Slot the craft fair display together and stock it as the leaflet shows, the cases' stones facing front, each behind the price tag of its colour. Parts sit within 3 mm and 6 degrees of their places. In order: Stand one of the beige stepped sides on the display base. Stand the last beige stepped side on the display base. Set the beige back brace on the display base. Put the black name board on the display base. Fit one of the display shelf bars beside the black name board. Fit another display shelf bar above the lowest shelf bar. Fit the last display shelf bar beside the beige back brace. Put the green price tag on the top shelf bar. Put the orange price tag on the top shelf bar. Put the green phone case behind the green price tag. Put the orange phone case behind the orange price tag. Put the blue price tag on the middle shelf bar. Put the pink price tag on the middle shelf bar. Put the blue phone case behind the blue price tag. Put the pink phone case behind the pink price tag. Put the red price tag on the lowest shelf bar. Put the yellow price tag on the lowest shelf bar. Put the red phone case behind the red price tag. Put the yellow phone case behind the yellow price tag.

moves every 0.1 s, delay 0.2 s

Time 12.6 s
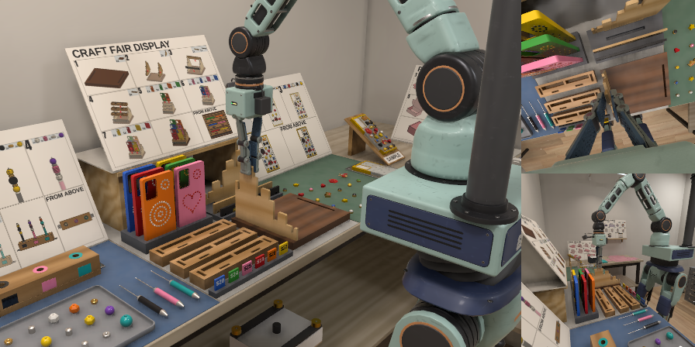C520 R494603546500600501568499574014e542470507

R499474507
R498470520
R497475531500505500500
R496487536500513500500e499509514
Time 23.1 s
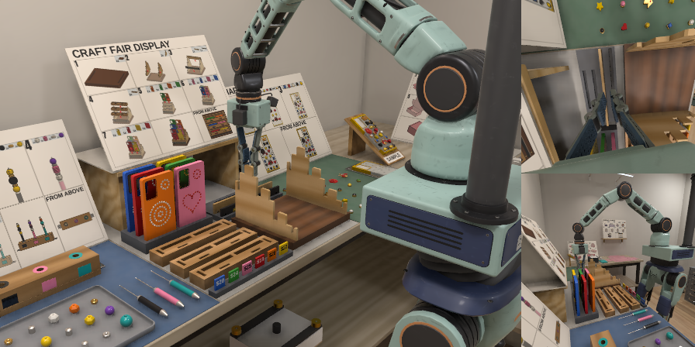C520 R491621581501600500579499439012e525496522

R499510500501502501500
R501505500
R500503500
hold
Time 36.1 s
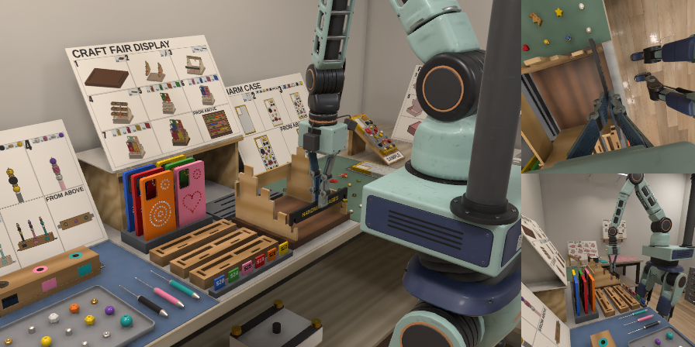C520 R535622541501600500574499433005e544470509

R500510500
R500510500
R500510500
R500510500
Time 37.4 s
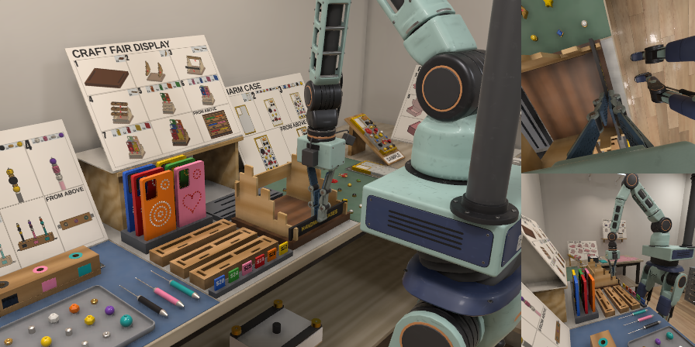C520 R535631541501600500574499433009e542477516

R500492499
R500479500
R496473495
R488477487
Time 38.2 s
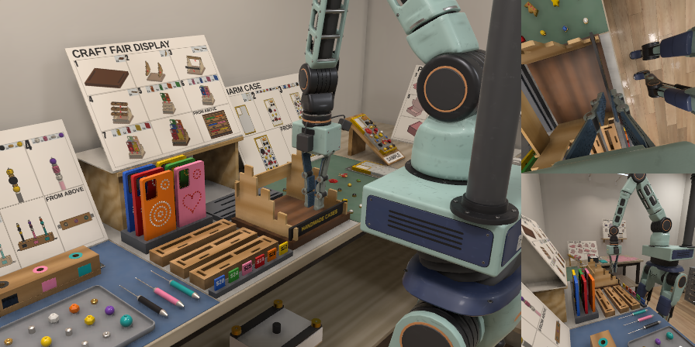C520 R528619534501600500574499433014e541468501

R465499467500500500537
R464504469
R463507470
R461510471
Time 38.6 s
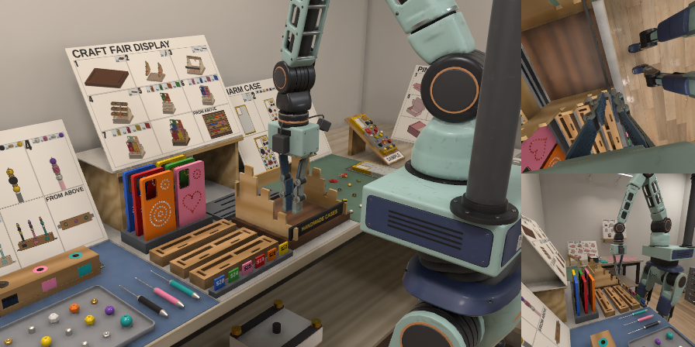C520 R515617522501600501574499433015e535467492

R463512472
R464513475500500501500
R468513479
R473514482
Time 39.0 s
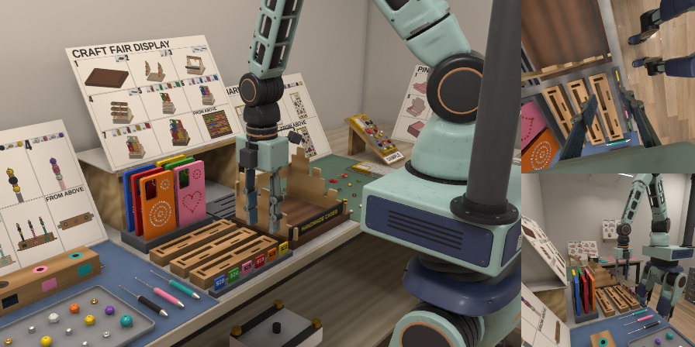C520 R499622510502600501574499433051e525472483

R481513487e487512498
R491512494
R498509500
R500506500
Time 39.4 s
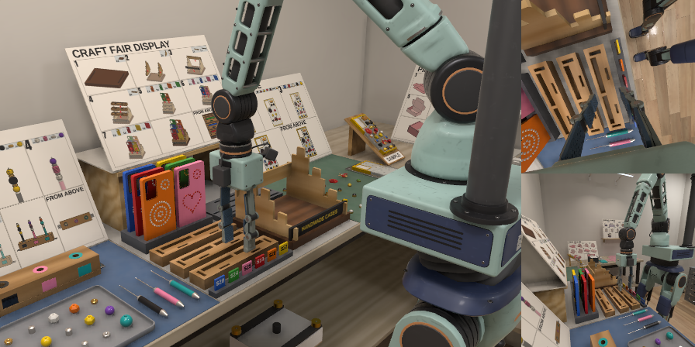C520 R487627502502600501574500433051e516478478

R501503500
hold
hold
hold
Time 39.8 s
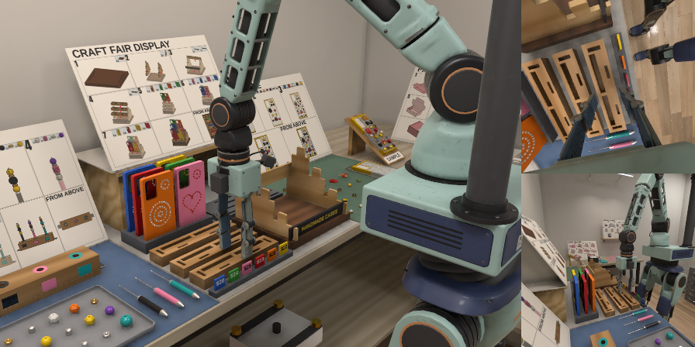C520 R487630501501600501574500433051e515480479

R500503501
R500505501
R500506501
R500506500
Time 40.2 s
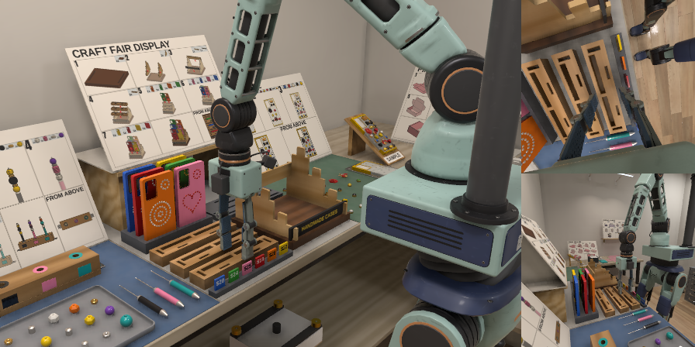C520 R487631502501600501574500433051e515480480

R500507500
R500507500
R500506500
R499504500
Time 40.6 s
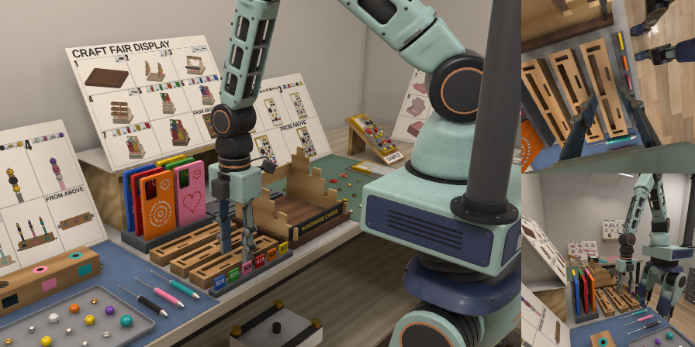C520 R487635502501600501574500433051e513483481

hold
R500500500
R500500500500500500460
R500500500500500500460
R500500500500500500460
hold
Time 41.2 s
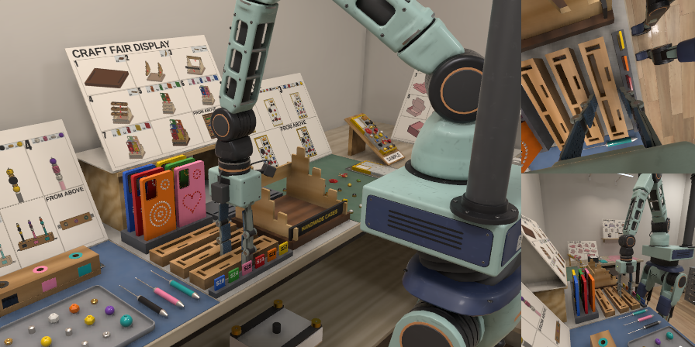C520 R487636502501600501574500433051e512484482

hold
hold
R500500500500500500460
R500500500500500500490
R500498500500500500490
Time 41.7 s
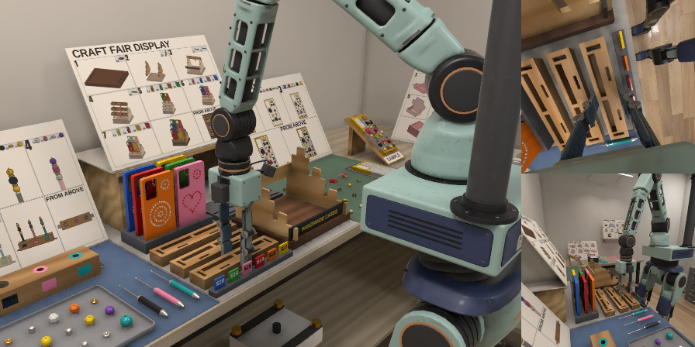C520 R487636502501600501574500433045e512484482

R500490500500500500490
R501480500
R504471501
R507466503
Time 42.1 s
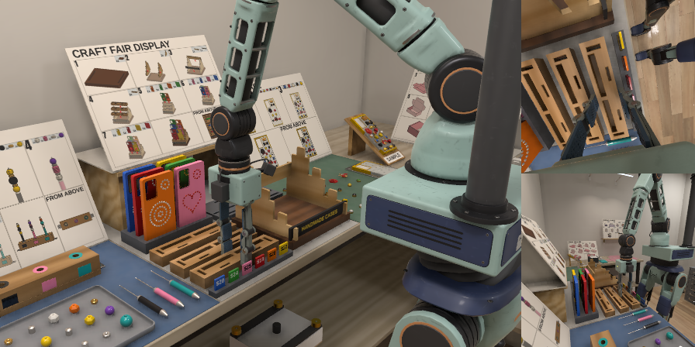C520 R487633502501600501574500433044e515480480

R511465506
R516466509
R522472514
R527478520
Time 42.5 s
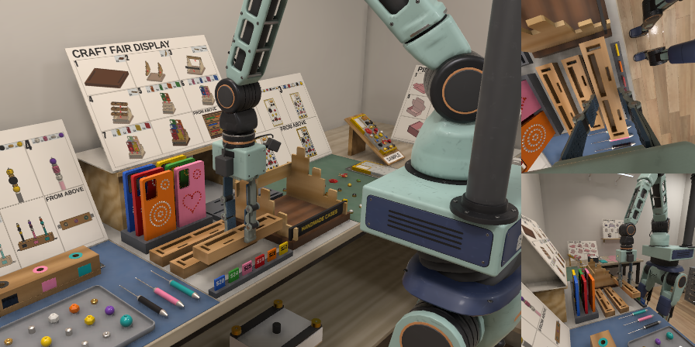C520 R490620503500600501574500433044e522472477

R530485526
R533490530
R535495533
R535497535
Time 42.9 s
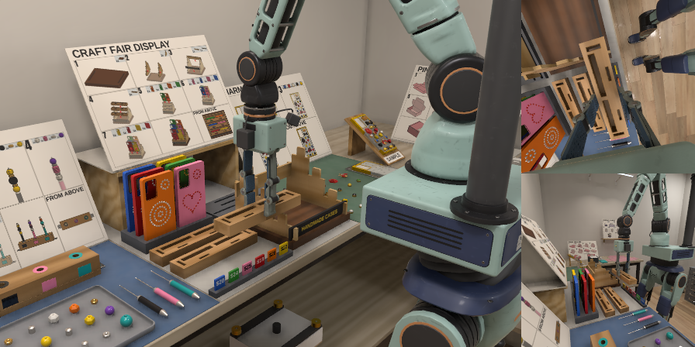C520 R503609513500600501574500433044e536464482

R534499536
R532501536
R529504536
R525505536
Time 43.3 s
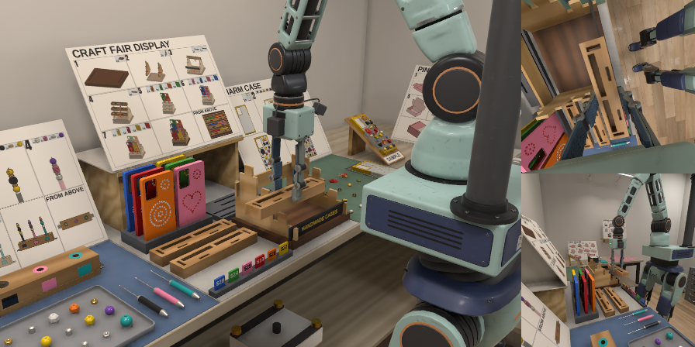C520 R518608528500600500574500433044e542463491

R519507534
R513509530
R506510518
R501509506
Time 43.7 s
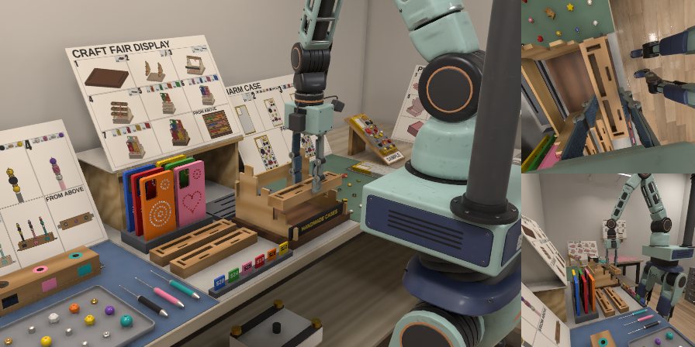C520 R528611543501600500574499433044e543466501

R500507500
R500504499
R500502500
R500501500
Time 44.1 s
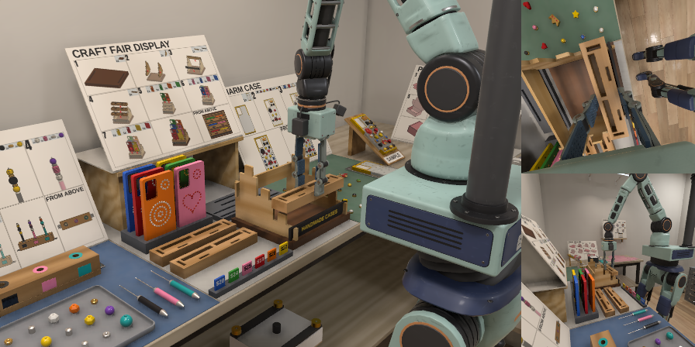C520 R529615546501600501574500433044e542469504

hold
hold
hold
hold
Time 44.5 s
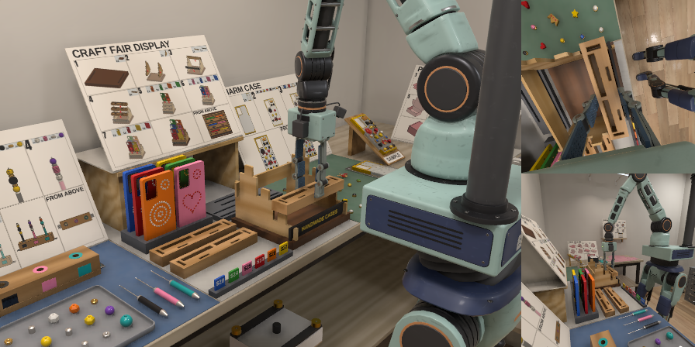C520 R529615546501600501574500433044e542469504

hold
R499501500
R499502501
R499502501
R500502501
hold
R500501500
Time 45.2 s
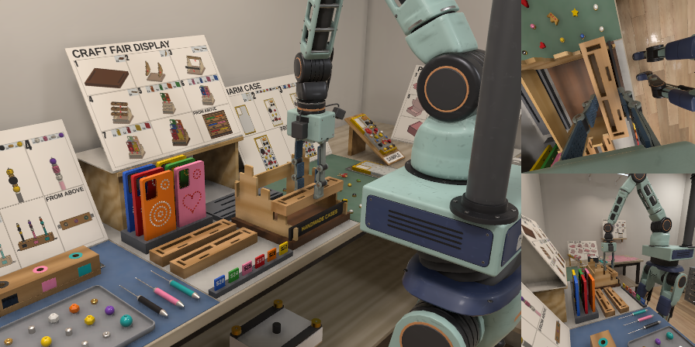C520 R529616546501600501574500433044e541470505

R500503499
R500504500
R501503500
hold
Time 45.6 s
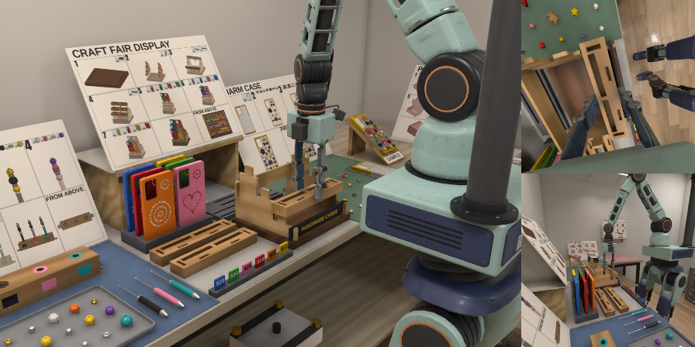C520 R529617546501600501574500433044e541470506

hold
hold
R500501499
R500499499
hold
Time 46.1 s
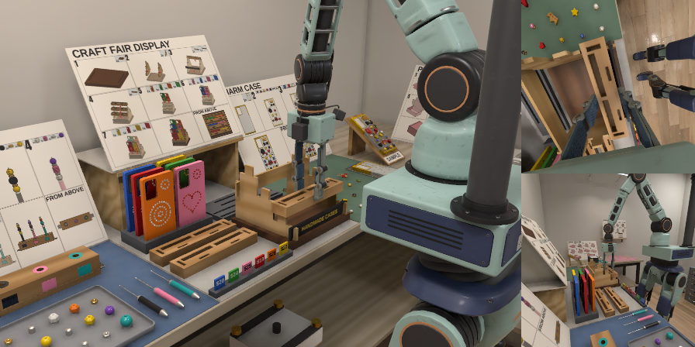C520 R529617546501600501574500433044e541470506

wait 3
R500502500
R500503500
R500503500
hold
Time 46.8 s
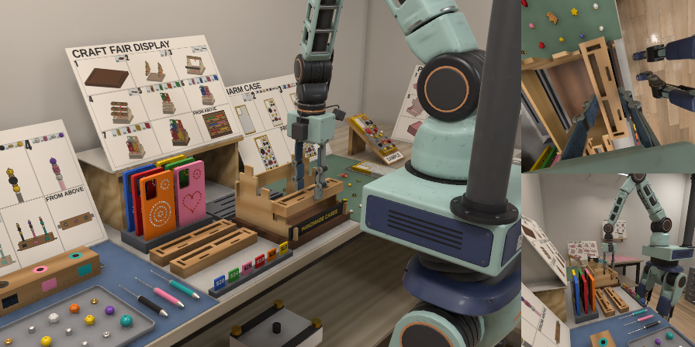C520 R529617546501600501574500433044e541470506

hold
R500501500
R500499500
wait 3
R500500501
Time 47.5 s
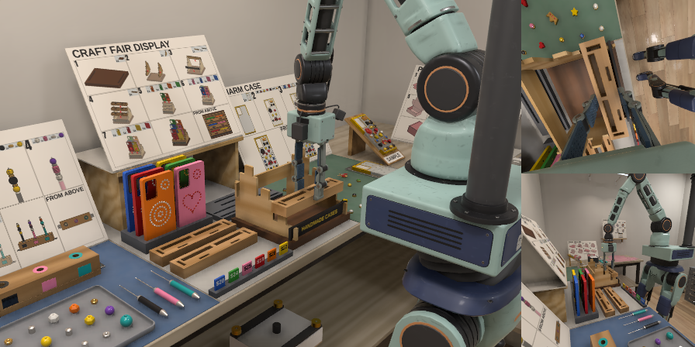C520 R529617546501600501574500433044e541470505

R500502501
R500503500
hold
hold
R500500500
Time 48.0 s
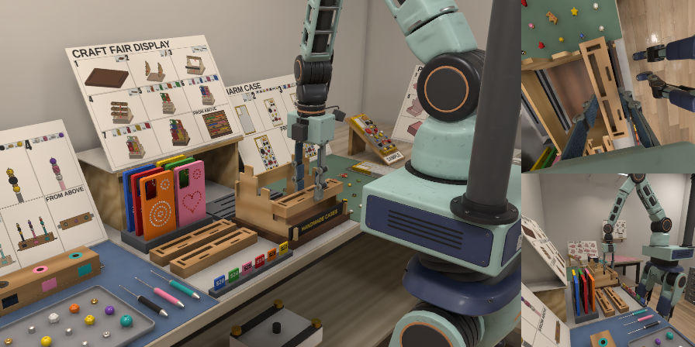C520 R529618546501600500574500433044e541470506

hold
R500501500
R500505500
R500510500
R500512500
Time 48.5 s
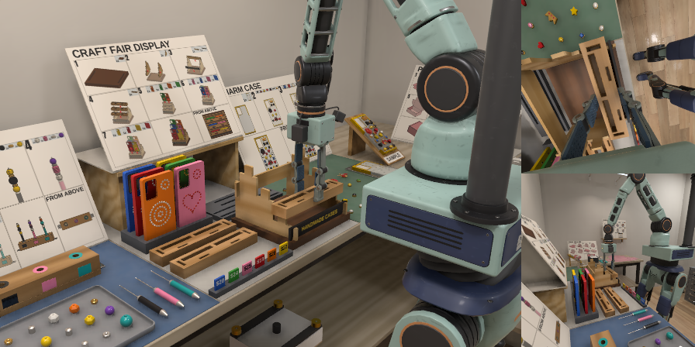C520 R529618546501600501574500433044e541470506

R500511500
R500507500
R500502500
hold
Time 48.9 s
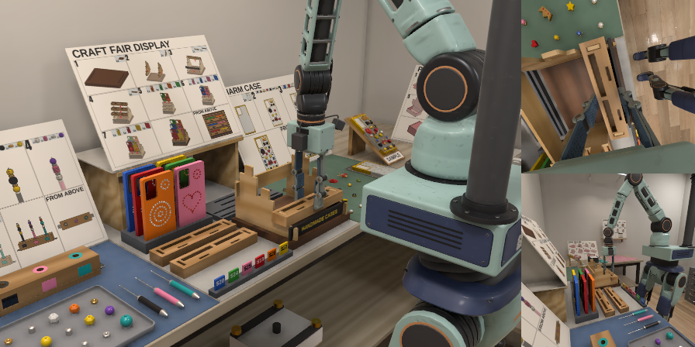C520 R529623546501600500574499433044e539473510

hold
R500502500500500500515
R500502500500500500508
hold
hold
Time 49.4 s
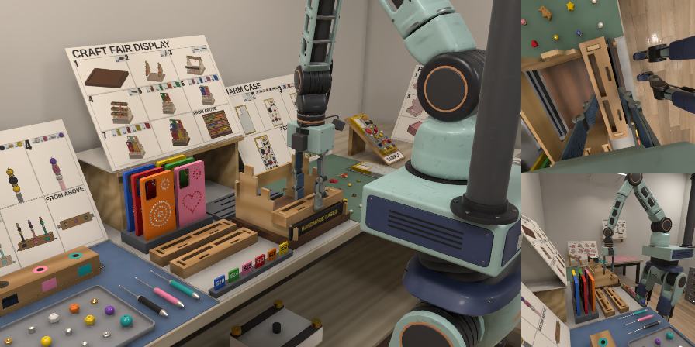C520 R529624546501600500574499433052e539474510

R500494500
R500483500
R498479494
R495484483
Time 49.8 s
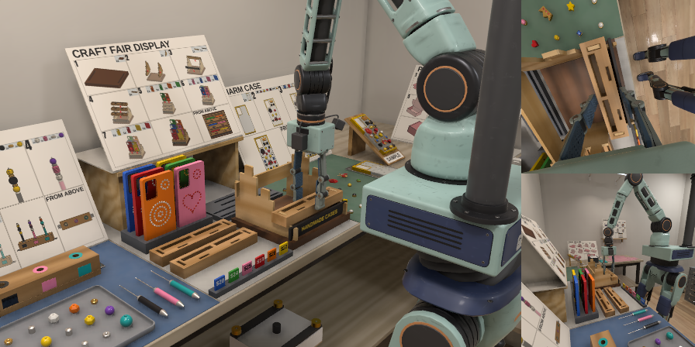C520 R529622546501600500574499433053e539473510

R491491474
R487496468
R484499464
R480501463
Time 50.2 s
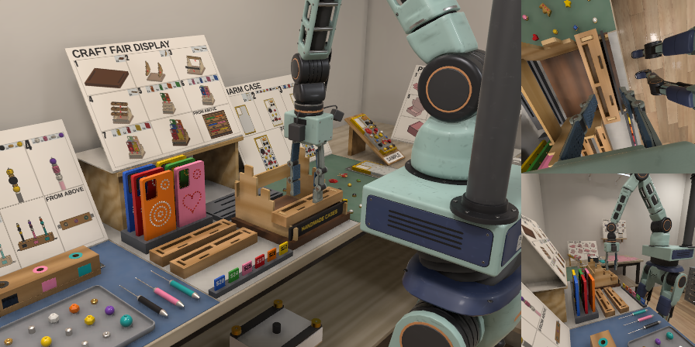C520 R525615536501600501574500433053e540467499

R476504465
R470506469500499500500
R465507474
R460508480
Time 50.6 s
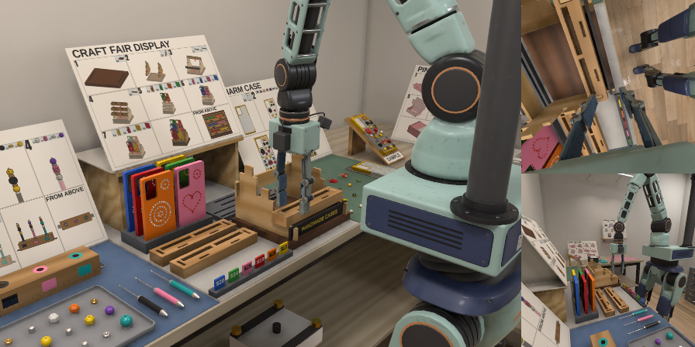C520 R516616523501600501574500433053e536466492

R456510486
R454511490
R454511492
R455511494
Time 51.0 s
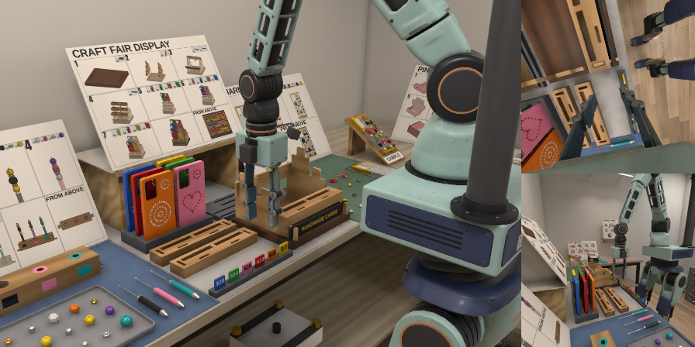C520 R496621515502600501574500433053e523473483

R459511496
R466511497
R476512498e489514504
R490512500e494509507
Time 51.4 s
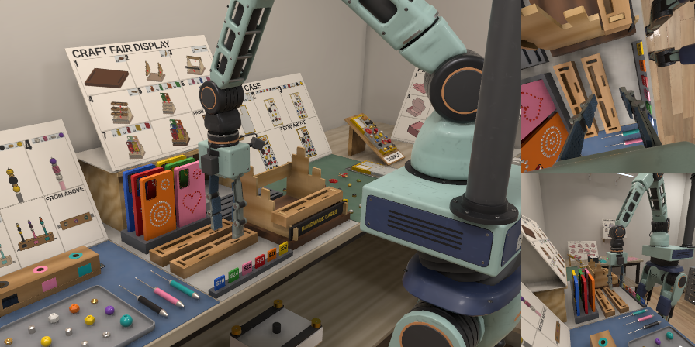C520 R480625513502600501574499433053e515480480

R498509501
R500506500
hold
R500501500500500501500
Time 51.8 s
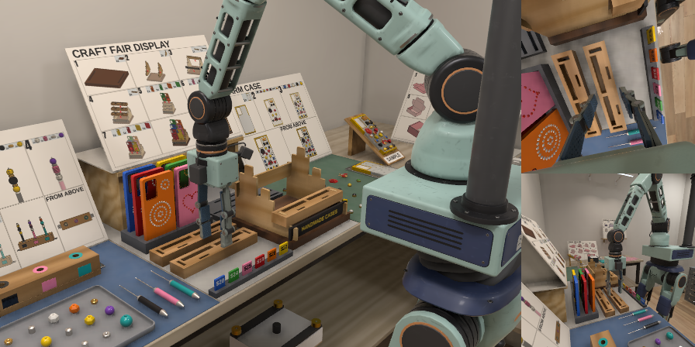C520 R475630513501600501575500433053e510486481

hold
hold
hold
R500502500
R499505499
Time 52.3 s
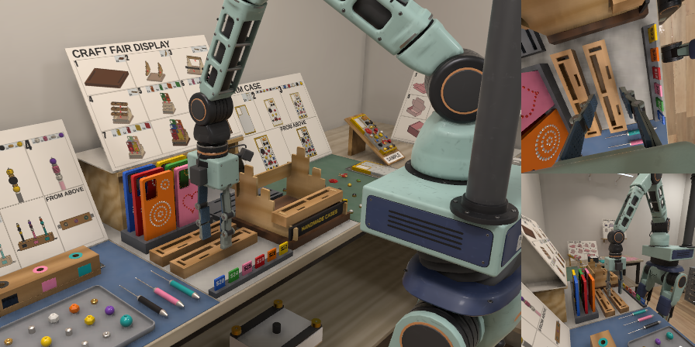C520 R475630513500600501575501433053e511486482

R499509499
R500510500
R500510500
R500509500
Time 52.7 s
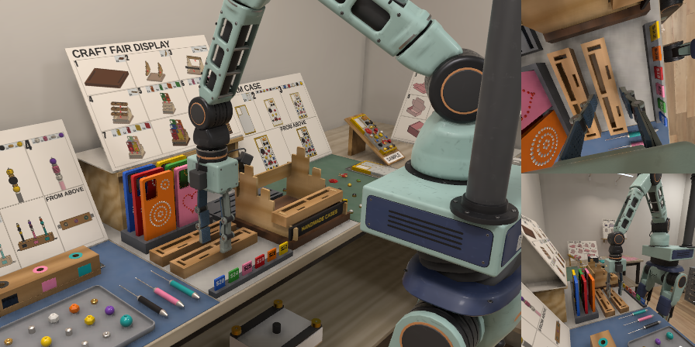C520 R475633512501600501575500433053e510487482

R500508500
R500505500
hold
hold
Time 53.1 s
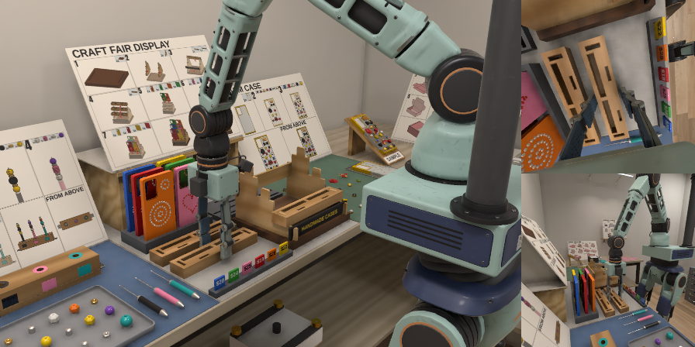C520 R475637512501600501575500433053e508490484

R500500500500500501460
R500500500500500501460
R500500500500500500460
R500500500500500500460
R500500500500500500490
